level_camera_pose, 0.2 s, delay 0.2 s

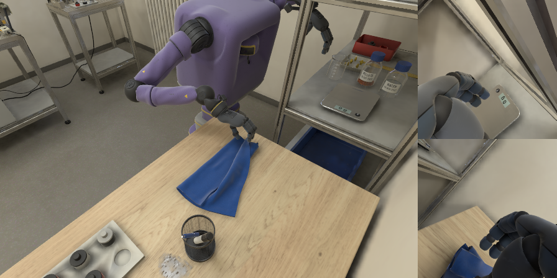R 108 598 618, 30 92 -27, 75 -40 -53, 37, tips 17 14 106, 26 66 107, 7 66 107. L 365 378 861, 0 100 0, -75 0 67, 83, tips 17 11 104, 26 -92 107, 7 -92 107. Camera 1553, -2 70 71, 100 3 0
R527649404530592473575460447037t500500500i500500500m500500500 L591594465500600500425500567083t500500500i500500500m500500500

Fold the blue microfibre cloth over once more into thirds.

R522644387521596481576471442037i500501500m500501500
